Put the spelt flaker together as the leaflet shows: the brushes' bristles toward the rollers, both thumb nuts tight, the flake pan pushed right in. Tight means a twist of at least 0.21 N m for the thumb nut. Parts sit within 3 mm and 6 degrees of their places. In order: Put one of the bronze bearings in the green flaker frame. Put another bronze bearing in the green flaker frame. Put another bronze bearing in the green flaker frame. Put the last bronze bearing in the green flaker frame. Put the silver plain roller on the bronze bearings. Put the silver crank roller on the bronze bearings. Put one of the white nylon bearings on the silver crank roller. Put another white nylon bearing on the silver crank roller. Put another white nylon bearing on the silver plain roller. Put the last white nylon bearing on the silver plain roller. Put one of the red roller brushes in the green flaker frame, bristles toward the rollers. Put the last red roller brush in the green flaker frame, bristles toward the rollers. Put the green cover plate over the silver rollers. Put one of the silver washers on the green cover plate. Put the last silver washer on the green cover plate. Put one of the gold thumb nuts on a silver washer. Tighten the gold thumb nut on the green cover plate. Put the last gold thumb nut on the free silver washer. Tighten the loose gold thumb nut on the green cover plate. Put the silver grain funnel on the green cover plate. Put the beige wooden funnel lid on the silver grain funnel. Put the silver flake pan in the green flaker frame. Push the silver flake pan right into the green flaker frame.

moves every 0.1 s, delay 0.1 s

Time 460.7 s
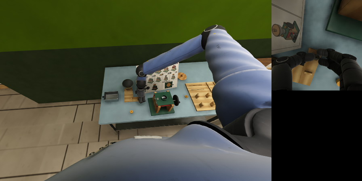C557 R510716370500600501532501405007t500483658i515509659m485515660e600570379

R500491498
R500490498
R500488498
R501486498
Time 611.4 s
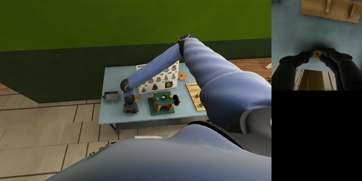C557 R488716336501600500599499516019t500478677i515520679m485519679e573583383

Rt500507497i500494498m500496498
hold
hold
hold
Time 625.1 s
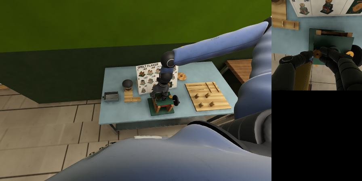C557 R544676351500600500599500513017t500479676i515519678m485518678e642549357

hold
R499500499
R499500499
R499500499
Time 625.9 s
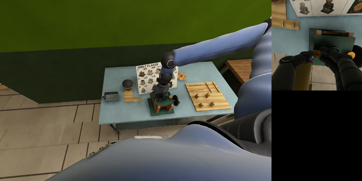C557 R544677351499600499599501513017t500479676i515519678m485518678e643550357

R499500499
R499500499
R499500499
hold
R499501499
hold
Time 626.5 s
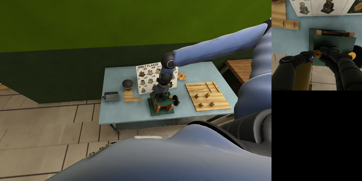C557 R544678351499600499599501513017t500479676i515518678m485518678e643551357

R499500499500500499500
hold
R499500499
hold
R499499499
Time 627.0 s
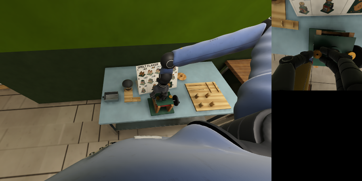C557 R544678351500600499599500513017t500479676i515518678m485518678e642551358

Rt500509497i500494498
R499499499
hold
hold
Rt500507498i500495499m500495499
Rt500503499i500498499m500498499
Rt500499500i500501500m500501500
Rt500498500i500502500m500502500
Rt500498500i500502500m500502500
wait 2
R499495498
R498491498500499500500
R498489498500493500500i500501500m500501500
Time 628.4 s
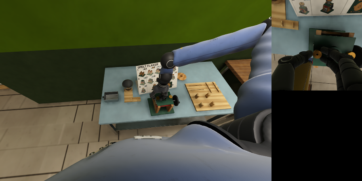C557 R544677351500600499599500513022t500476676i515521678m485521678e642550357

R498489498500485500500t500503500i500497500m500497500
R499492498500474500500t500502500i500499500m500499500
R500496499500465500500t500504499i500496499m500497499
R500498499500460500500t500501500i500500501m500500501
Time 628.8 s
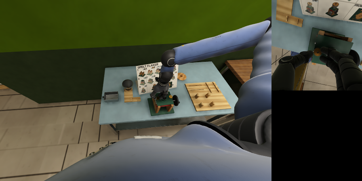C557 R544673351500600499594500535019t500478676i515520678m485520678e643548357

R499499498500459500500t500503499i500498499m500498499e502496499
R499499498500464500500t500501501i500499501m500499501
R499498498500472500500t500501500i500498500m500498500
R500500498500481500500t500500501
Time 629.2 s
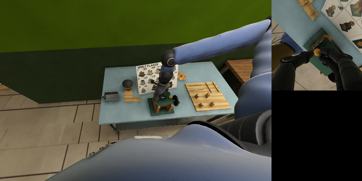C557 R544673350500600499559500580015t500480676i515518678m485518678e642547358

R500502498500488500500
R500502498500494500500
R499500499
hold
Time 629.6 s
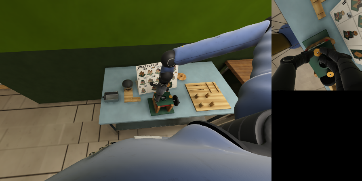C557 R544674350500600499541501591015t500480677i515517678m485517678e642548357

hold
hold
R499499498
R500500497
R500501497
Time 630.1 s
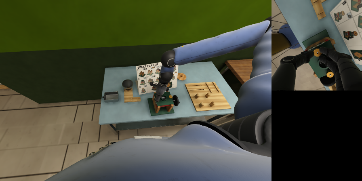C557 R544674350500600499541501591015t500480677i515517678m485517678e642548357

R499501498500501500500
R499501499500507500500
R499500499500515500500
R499500498500523500500
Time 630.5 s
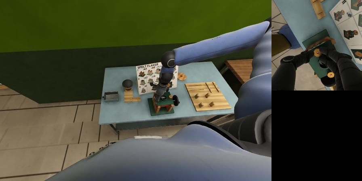C557 R544675350500600499545501589014t500480677i515517678m485517678e643549357

R499500498500530499500i500501501
R499500499500533499500i500502501
R499500499500533500500
R499500498500532500500
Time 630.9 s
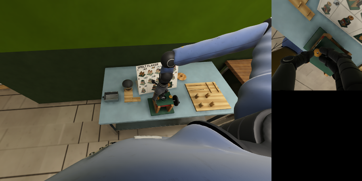C557 R544675350500600499577500564014t500480677i515517678m485517678e643550357

R499500498500533500500t500501500
R499500499500533499500i500502501
R499500499500533499500
R499500499500533500500t500501499
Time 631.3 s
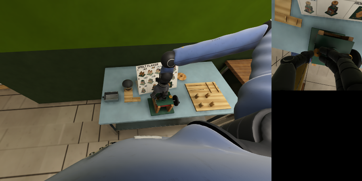C557 R544675351500600500598500520014t500480677i515517678m485518678e643552357

R500501499500533500500i500502501
R500500498500533500500
R500500499500533500500
R500500499500533500500
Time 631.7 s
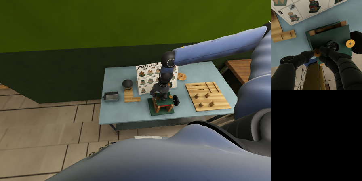C557 R544675351500600500596500472015t500480676i515518678m485518678e644554356

R500500499500533499500i500501500
R500500499500533499500
R500500499500533500500t500502500i500500499
R500500499500533500500i500499499
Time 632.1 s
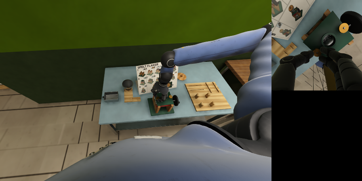C557 R544676351500600499571499430016t500480676i515519679m485518678e645555355

R500500499500533499500
R501501499500532499500t500503500i500499500
R501501499500532499500i500498500
R501500498500533500500
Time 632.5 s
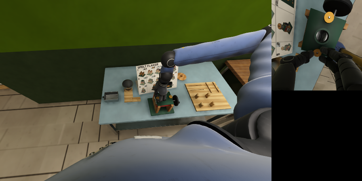C557 R544676351500600499530500404016t500480677i515519678m485518678e645557354

R501500498500533500500
R501501498500533499500t500503499
R500501498500533499500
R500500498500532500500
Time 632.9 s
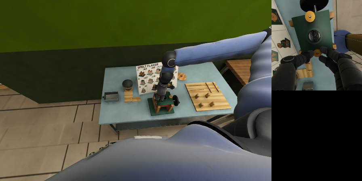C557 R545676351500600500481500402015t500480677i515518678m485518678e646559354

R501500497500532500500
R501501497499533500500
R500500497499533499500i500498499
R500500497500532499500
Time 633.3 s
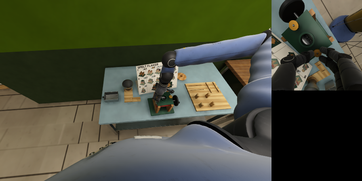C557 R545676351500600500437499423015t500481677i515518678m485518678e647560352

R500501497500532500500
R500500497500533500500
R500500497500533500500
R499501497500532500500
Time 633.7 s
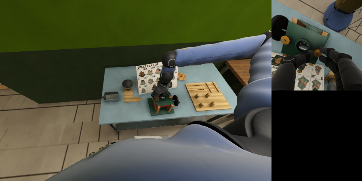C557 R545676351500600500408500461015t500481677i515518678m485518678e647561352

R499500497500532500500
R499500497500533499500
R499501497500533499500
R499500498500533500500i500499500
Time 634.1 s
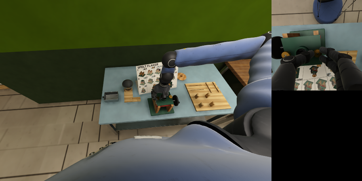C557 R545676351500600500400500509015t500481677i515517678m485519678e647563352

R499500498500533500500t500502499m500497499
R499500498500533500500
R499500498500532500500m500496499
R499501498500532500500
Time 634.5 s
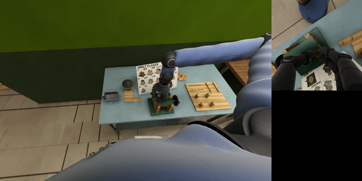C557 R545676350500600500417500555015t500481676i515517678m485520678e648564351

R499500498500533500500
R499500498500533500500i500500501m500495499
R499500498500529500500
R499500498500523499500
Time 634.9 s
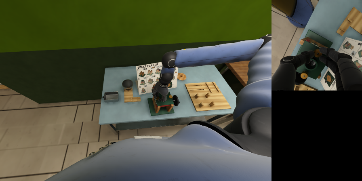C557 R545676350500600500453500588015t500481676i515517678m485519678e648566351

R499501498500513499500t500501500m500495499
R500501499500505500500m500494498
hold
Rm500494498
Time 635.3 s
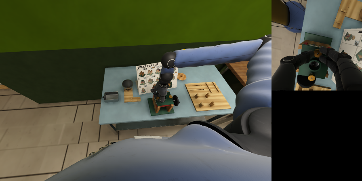C557 R545676350500600500473500596015t500481676i515517678m485519678e648567351

Rt500500499i500501500m500496499
R500500498t500499500i500502500m500497499e502496499
R500498498t500498500i500503500e500491501
R500497498500494499500m500497498e501487502
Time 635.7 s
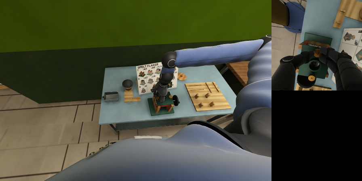C557 R545676350500600500474500596015t500480676i515518678m485518678e648566351

R500496498500486500500e499483502
R499496498500478500500i500501499m500499499e500479503
R499497499499471500500e501486501
R499498499499464500500i500499499m500501500e503494498
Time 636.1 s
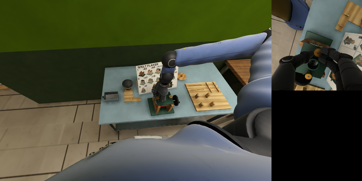C557 R545675350500600500456500590017t500479676i515521678m485517677e646558353

R500499499500458500500i500499500e504499496
R500498500500454500500m500502500e504498497
R499499500500453500500m500501501e504498498
R499499500500453500500m500501501e504500497
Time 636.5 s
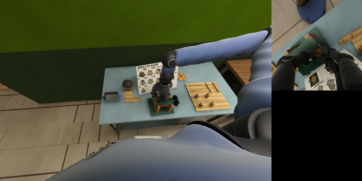C557 R545675350500600499412500548018t500479676i515520678m485518677e646557354

R499498499500452500500m500501501e504499497
R499499499500452500500e504498497
R498499499500453500500e503499498
R498498500500453500500e503498498
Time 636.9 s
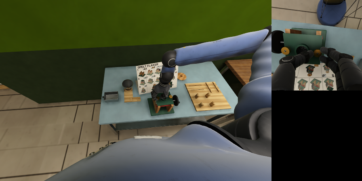C557 R545675351500600499402500479018t500479676i515520678m485520678e646556354

R499499500500453500500e503500497
R499499500500452500500e503498498
R498500499500453500500e503499499
R498498499500453500500e503499498
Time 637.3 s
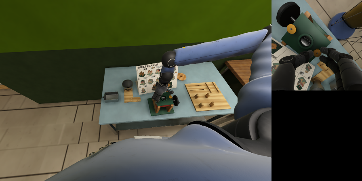C557 R545675351500600499440500420018t500479676i515520678m485520678e645556354

R498498499500453500500e503498498
R498499498500452500500e503499498
R498500498500453500500e503500498
R498498499500453501500e504497497
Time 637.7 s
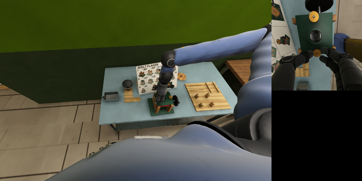C557 R544676351500600499507499400018t500479676i515520678m485520678e645555355

R498498499500452501500
R498499498500453500500
R498498498500453500500
R498499498500453500500e502499498
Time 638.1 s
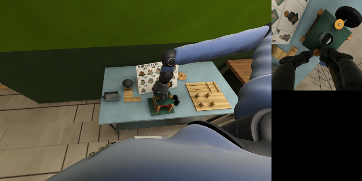C557 R544674351500600499570499429018t500479676i515520678m485520678e644553355

R499499498500452500500e503496498
R499499497500453500500t500501500m500499500e504497498
R499499497500453501500t500504499i500498500m500497499e505498496
R499498498500452501500t500501500i500500501m500499500
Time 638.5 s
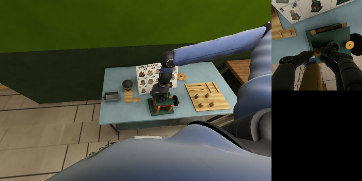C557 R544676350501600499600499492018t500479676i515520678m485520678e643554356

R500498498500453500500t500503499i500497499m500497499
R500499497500453500500t500499500i500500501m500501500
R500499498500456500500t500503499i500497499m500498499e504497497
R500499498500460500500t500506499i500496499m500496499e503497497
